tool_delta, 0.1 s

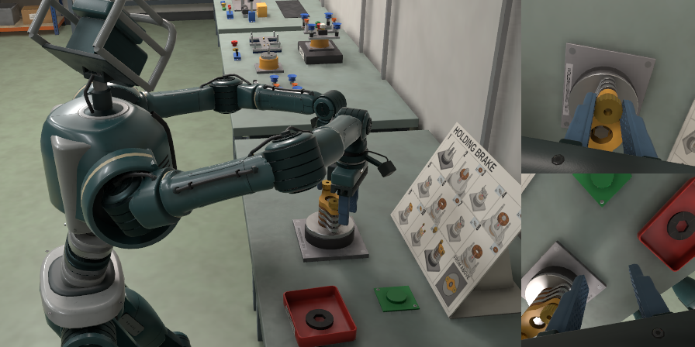R 178 701 1170, 0 100 1, -42 1 -91, 47. L 156 746 1390, 0 100 0, 100 0 4, 28. Base. Camera 883, -1 46 89, 100 1 0

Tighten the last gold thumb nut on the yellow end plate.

R500500500 L499501500499501554472 B500500500
